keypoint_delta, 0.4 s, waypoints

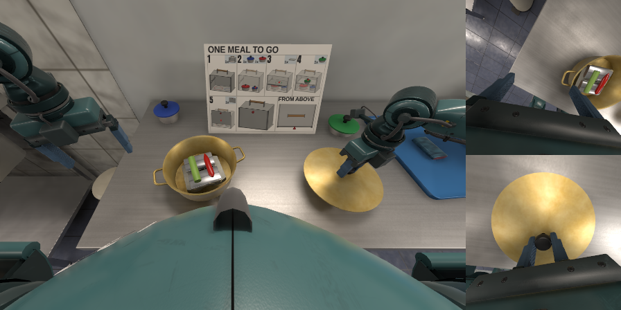R 320 397 255, 0 100 0, 93 0 36, 29. L -298 293 232, 0 100 0, 94 0 35, 110. Base. Head 0 52. Camera 475, 0 79 62, 100 0 0

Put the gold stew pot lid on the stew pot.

R492448502507500502493500496 L500500500
